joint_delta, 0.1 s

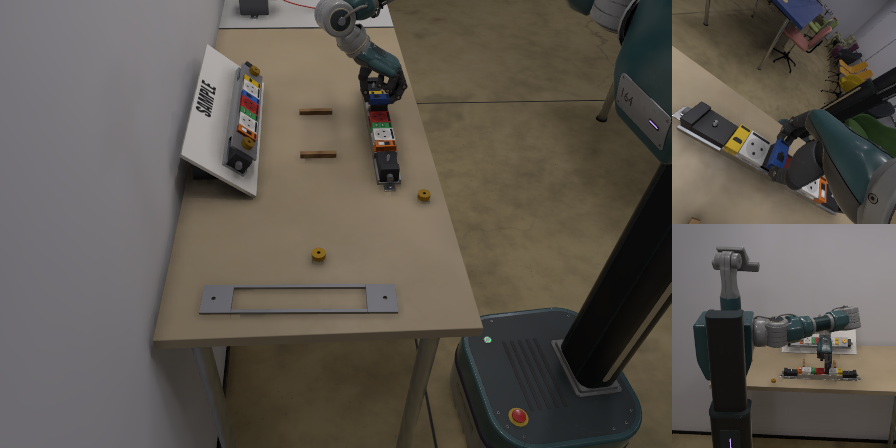R joints 92 65 -114 81 -73 104 18, 405 -418 78, -2 1 -100, -100 8 2, 39, tips 15 18 124, 24 72 125, 7 72 126, -11 43 56, -22 42 51. Torso joints 643. Base. Camera 670 647 744, -11 -70 -70, -99 14 2

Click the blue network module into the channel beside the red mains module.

R492497500497499493499485t503527493i499486497m499486495r500500500l501500501 B500500500
